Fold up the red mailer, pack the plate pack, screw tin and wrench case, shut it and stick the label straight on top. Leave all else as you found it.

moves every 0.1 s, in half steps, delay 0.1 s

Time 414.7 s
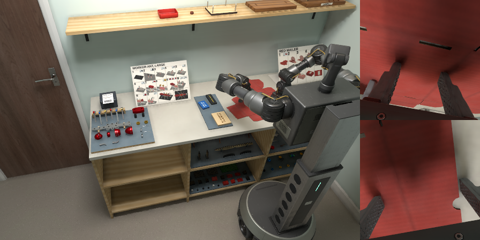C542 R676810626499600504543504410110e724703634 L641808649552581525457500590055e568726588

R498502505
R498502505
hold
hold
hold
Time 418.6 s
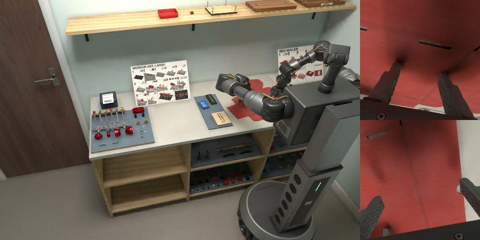C542 R674800631498600504544505410110e725695633 L641808649552581526457500590055e568726588

R493488513
R492490514
R492490514
R493490516
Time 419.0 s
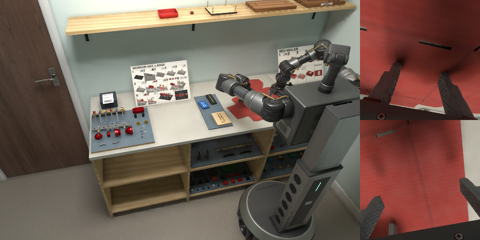C542 R673797633498600504544504410110e725693633 L641808649552581526457500590055e568726588

R495492512
R497494511
R497496511
R497498511
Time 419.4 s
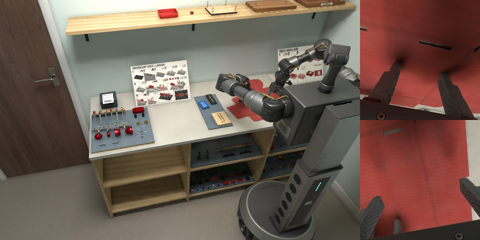C542 R672795635498600504544505410110e725692633 L641808649552581526457500590055e568726588

R498500505
hold
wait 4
R498504505
hold
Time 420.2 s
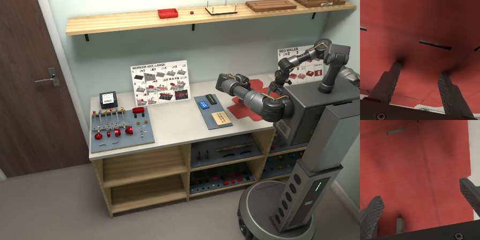C542 R671795635498600504544505410110e725692632 L641808649552581526457500590055e568726588

hold
hold
L501526497
L501530497
L501532497
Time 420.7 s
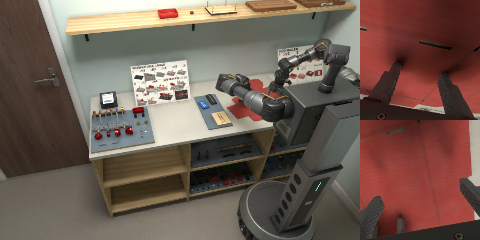C542 R671795636498600504544505410110e725692632 L641808649552581526457500590055e568726588

L501534497
L501536497
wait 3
R497506499
R494508494
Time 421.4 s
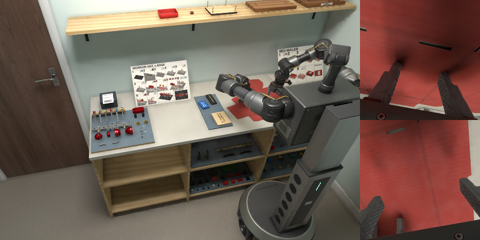C542 R671795635498600504544505410110e725692633 L641808649553581526457500590055e568726587

R491512484e486500496
R487516477
R485520472498498501500
R483524468
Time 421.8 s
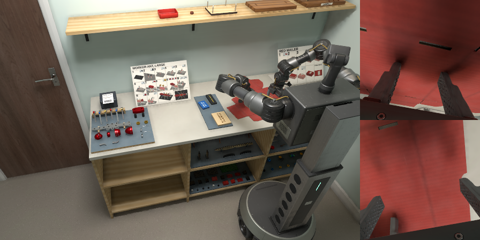C542 R670797632498600505544505410110e722693632 L641808649553581526457500590055e568727587

R485526472
R485528476
R485530476
R484530479
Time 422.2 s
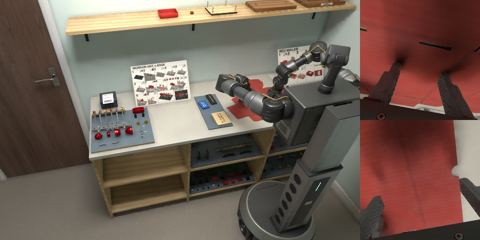C542 R667801625498600504544504410110e718697632 L641808649553581526457500590055e568727587

R488530486
R493532495499498498500
R496526500
R498520501
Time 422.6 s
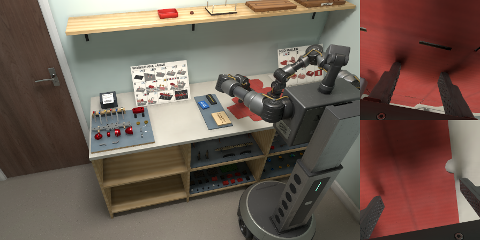C542 R664807621498600504545504411110e714702631 L641808649553581526457500590055e568727587

R499512503
hold
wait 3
R499504507
hold
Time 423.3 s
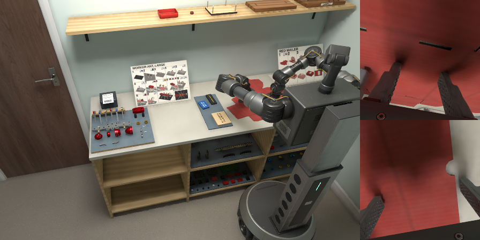C542 R664809620499600504545504411110e713704631 L641808649553581526457500590055e568727587

hold
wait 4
R500506504
hold
R498504505
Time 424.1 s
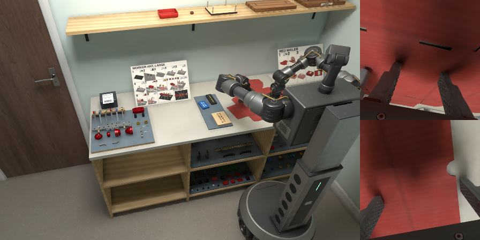C542 R664810620499600504545504411110e713704631 L641808649553581526457500590055e568727587

R498504505
R498504505
hold
R498504505
R500506504
hold
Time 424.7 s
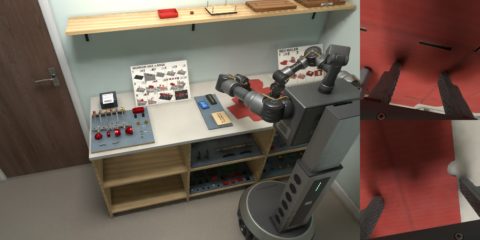C542 R664810621499600504545504411110e713704631 L641808649553581526457500590055e568727587

hold
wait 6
R499504507
R498504508
hold
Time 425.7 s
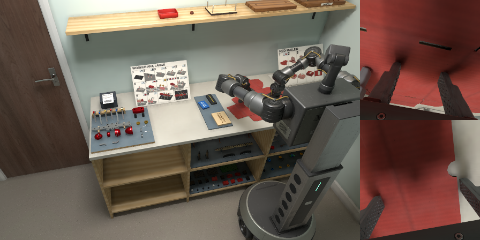C542 R664810621499600504545504411110e713705631 L641808649553581526457500590055e568727587

R496504509
hold
R498504508
hold
R496504509
R494504510
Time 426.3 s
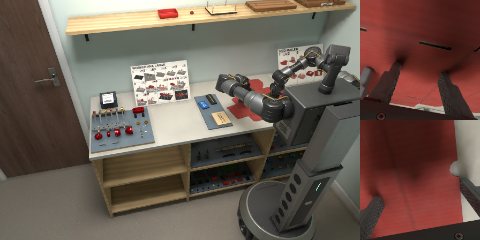C542 R664810621499600503545503411110e713705631 L641808649553581526457500590055e568727587

R495504512
hold
R495504512
L501538497
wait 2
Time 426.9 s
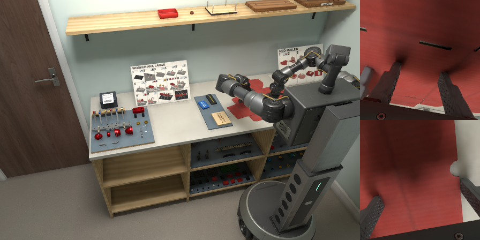C542 R664810621499600503545503411110e713705631 L641808649553581526457500590055e568727587

hold
R497502511
R497500511
hold
R498498513
hold
R496498514
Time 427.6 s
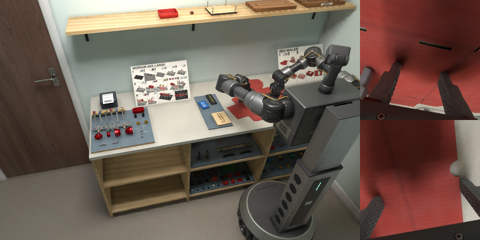C542 R664810621499600503545503411110e713704631 L641808649553581526457500590055e568727587

R495498512
R495498512
R497498511
hold
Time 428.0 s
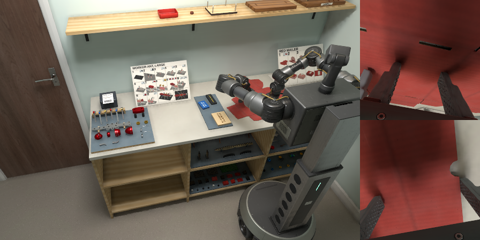C542 R664809621499600503545503411110e713704631 L641808649553581526457500590055e568727587

hold
hold
R495498512
R496494514
R494492515
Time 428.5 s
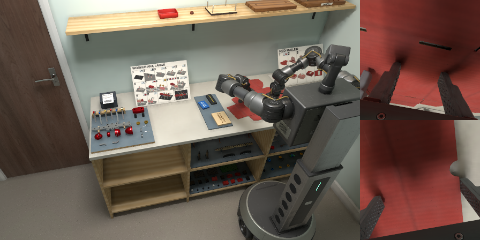C542 R664809621499600503545503411110e713704631 L641808649553581526457500590055e568727587

R494492515
R494494515
R494494515
R494494515
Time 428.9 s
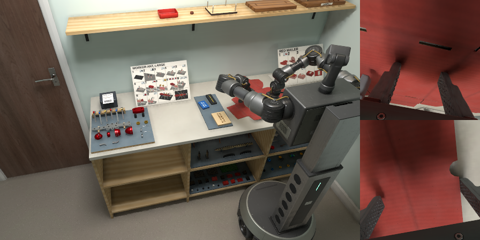C542 R664807622499600503545503411110e713702631 L641808649553581526457500590055e568727587

R494492515
R495492516
R493494516
R493494516
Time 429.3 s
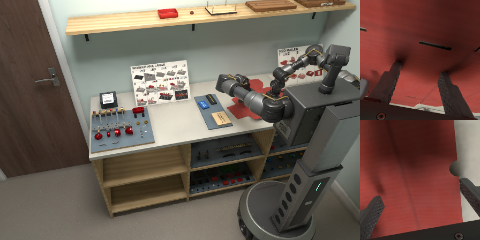C542 R663805622499600503545503411110e714701631 L641808649553581526457500590055e568727587

R493494516
hold
hold
hold
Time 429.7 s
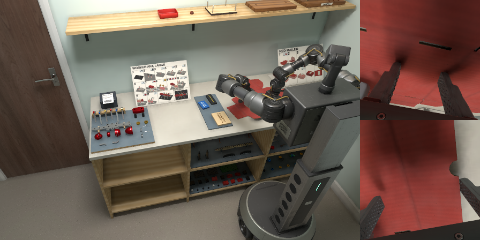C542 R663804622499600503545503411110e713700631 L641808649553581526457500590055e568727587

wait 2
R493498516
R493494516
R492492518
R493492520
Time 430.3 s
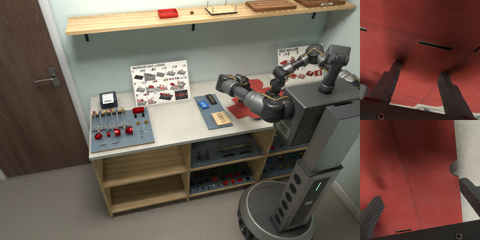C542 R663803622499600503545503411110e713700631 L641808649553581526457500590055e568727587

R491490521
R491492521
R497496511
R498496508
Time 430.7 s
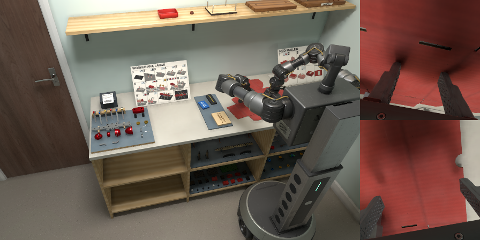C542 R662801625499600504545504411110e714698631 L641808649553581526457500590055e568727587

R498494508
R496494509
R495496512
R495498512
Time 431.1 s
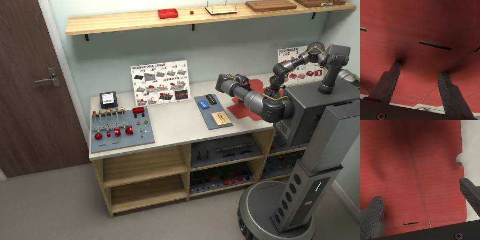C542 R662799626499600504545504411110e714697631 L641808649553581526457500590055e568727587

hold
R499502507
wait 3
R501506502
R504508498501500502500
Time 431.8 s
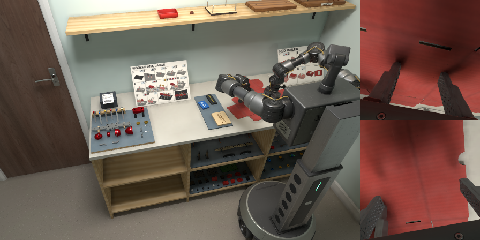C542 R661799626499600504545504411110e714697631 L641808649553581526457500590055e568727587

R507512492
R509514488503502501500
R508520489503502501500
R507526492503500501500
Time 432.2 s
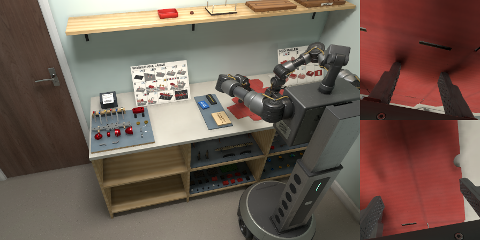C542 R663800624498600505545506411110e715698631 L641808649553581526457500590055e568727587

R507530492501500502500e496514500
R508530489501500502500
R506528494
R503526501
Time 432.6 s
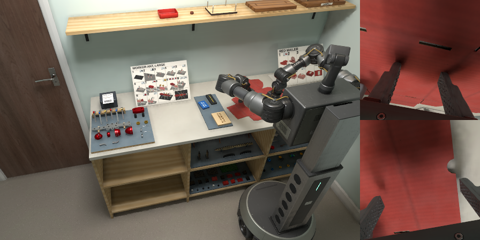C542 R665806620497600508544508411110e714702631 L641808649553581526457500590055e568727587

R499522503500500500500
R499516503
R498510505
hold
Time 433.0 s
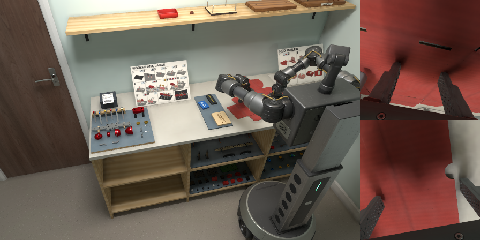C542 R665809620497600508544509411110e714704632 L641808649553581526457500590055e568727587

hold
R498504508
R495504512
R494504515
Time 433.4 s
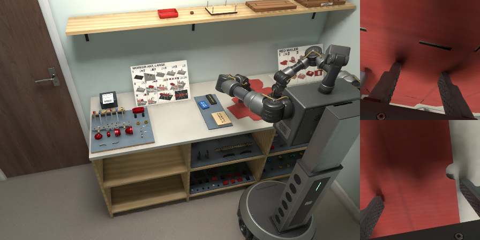C542 R665809620497600508544508411110e714704632 L641808649553581526457500590055e568727587

R496504514
R496502514
R498502513
R498502513
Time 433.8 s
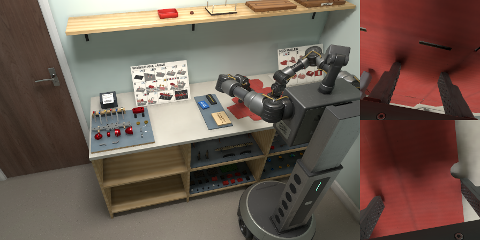C542 R664809622497600507544508411110e714704632 L641808649553581526457500590055e568727587

R498500513
R496498514
R496494514
R496492514
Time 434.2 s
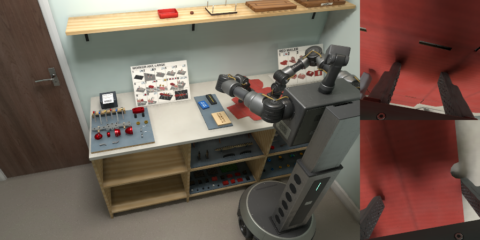C542 R664809622497600507544508411110e714704632 L641808649553581526457500590055e568727587

R496490514
R494490515
R495488516
R494486517
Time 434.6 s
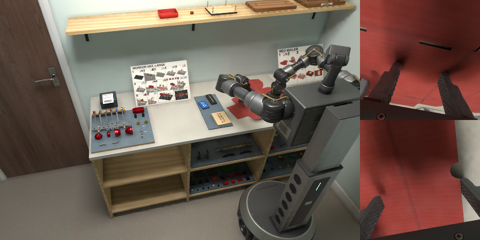C542 R664806622497600507544508411110e714702631 L641808649553581526457500590055e568727587

R494486517
R493486520
R493484520
R492484523
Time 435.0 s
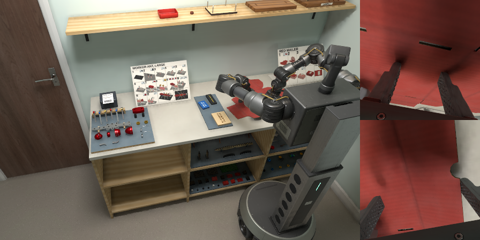C542 R663802623497600507544508411110e715699631 L641808649553581526457500590055e568727587

R492486523
R490488524
R490490524
R488490525
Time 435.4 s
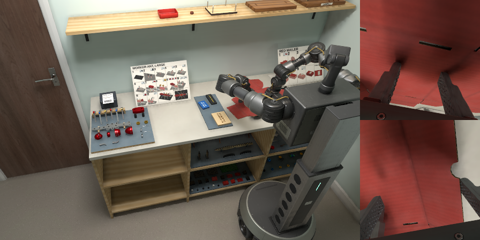C542 R662799625497600507544507411110e715697631 L641808649553581526457499590055e568727587

R489490526
R489490526
R488492525
R488496525
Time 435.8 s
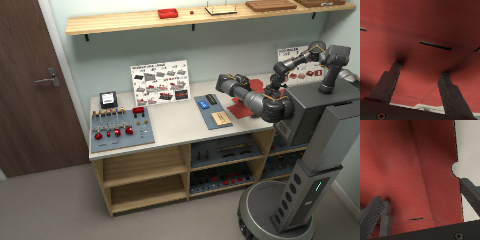C542 R661796628497600507544507411110e715695631 L641808649553581526457500590055e568727587

R489500526
R489504526e495494498
R489504526
R489504529
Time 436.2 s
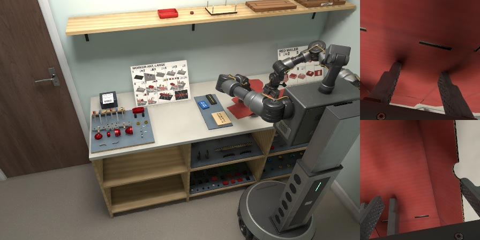C542 R660795631497600507544507411110e714694630 L641808649553581526457500590055e568727587

R489506526
hold
hold
hold
